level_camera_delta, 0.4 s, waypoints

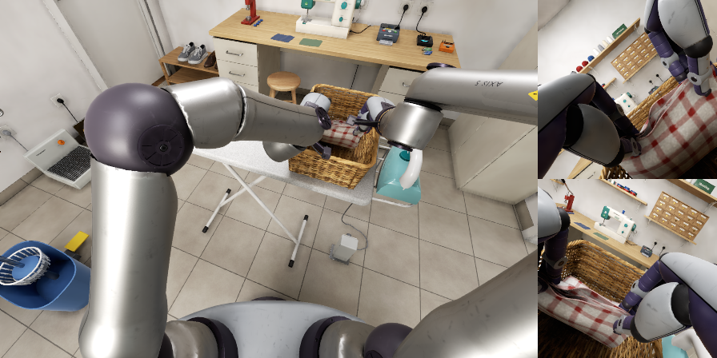R 257 414 503, -7 92 38, 31 -34 89, 1, tips 17 40 138, 23 58 139, 6 57 140, -12 53 134. L 150 413 539, 25 77 58, -42 63 -66, 0, tips 16 -39 138, 23 -55 138, 5 -56 139, -12 -53 134. Camera 1436, 0 79 61, 100 0 0

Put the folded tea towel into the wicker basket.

R493528482473500508499t505547475i498475487m500483490r500500500 L494528483482494513500t506455477i498526487m500515491r500500499
